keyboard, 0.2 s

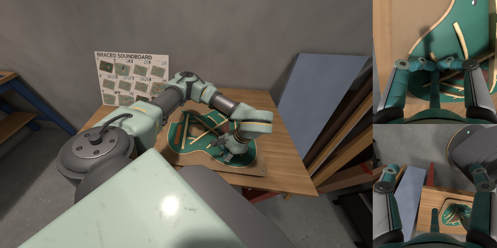R 429 311 -72, 0 100 0, -91 0 42, 142, tips 0 -82 147, 71 41 147, -71 41 147. L 171 500 259, -10 99 13, -63 -16 76, 1, tips 0 11 132, 7 -3 131, -6 -4 131. Base. Head 45 50. Camera 530, 0 77 64, 100 0 0

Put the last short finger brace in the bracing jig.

L> a1 z13 thumb 0 4 1 index 5 -3 1 middle -5 -3 1
